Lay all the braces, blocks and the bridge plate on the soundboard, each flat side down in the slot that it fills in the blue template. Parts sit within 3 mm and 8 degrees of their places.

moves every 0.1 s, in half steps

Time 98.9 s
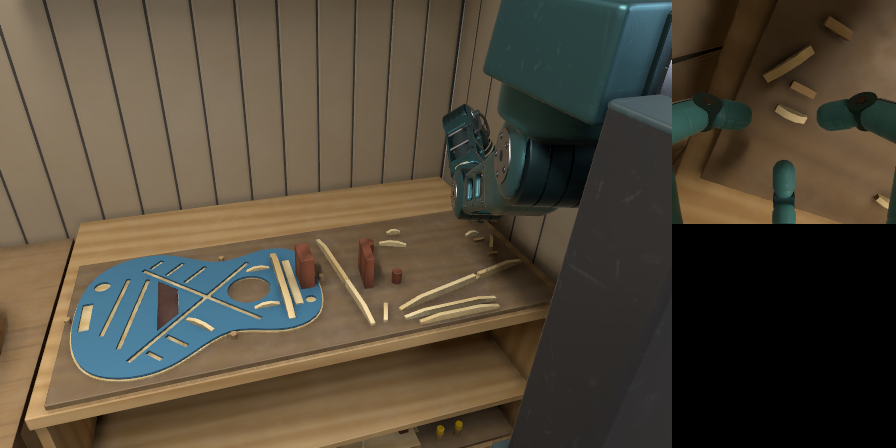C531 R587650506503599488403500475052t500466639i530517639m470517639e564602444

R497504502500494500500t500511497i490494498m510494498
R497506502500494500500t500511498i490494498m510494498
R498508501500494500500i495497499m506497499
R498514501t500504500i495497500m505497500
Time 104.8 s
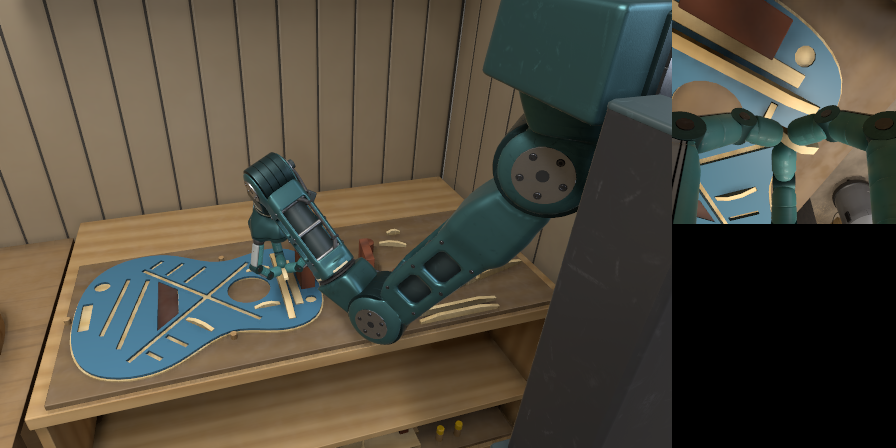C531 R472642438510599503532499405008t500490636i511506637m488507637e518626395

R375514423497450502500i491497494m509496493
R374518426497450502500i491497494m509496493
R374520426497450504500i491497494m509496493
R376524425499452503500i491497494m509496493
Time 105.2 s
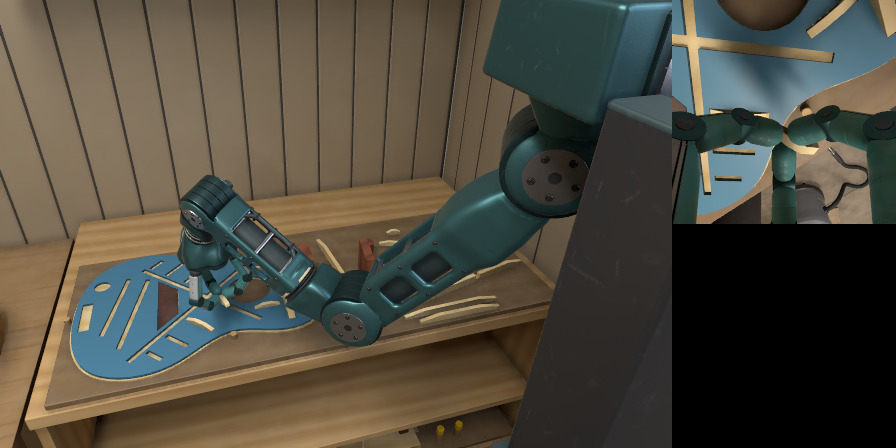C531 R445646422509600504565498424008t500490637i511506637m488507637e507621389

R384528427499454503500i491497494m509496493
R398534435497458504500i491497494m509496493
R415540449497466504500i491498494m509496493
R444544469498478505500i491498494m509496493
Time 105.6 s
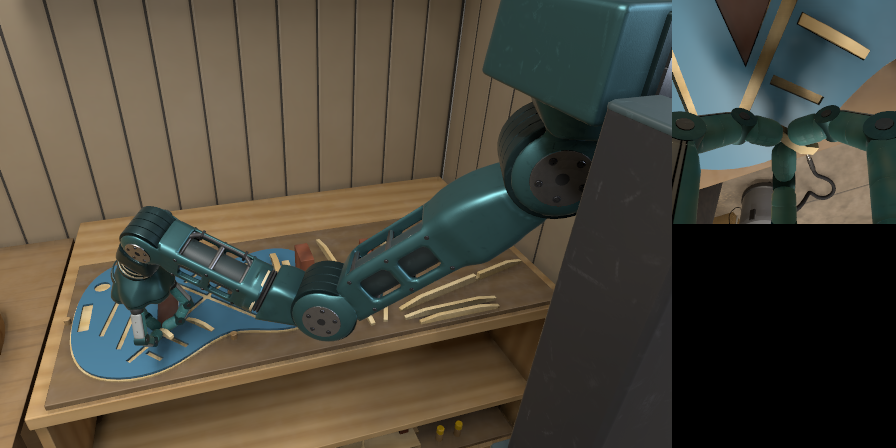C531 R423653408507600506585497447008t500490637i511506637m488507637e497612384

R473542485500490504500i491498494m509496493
R493526495499496503500i491498494m509496493
R497508499i491498494m509496493
Ri491498494m509496493
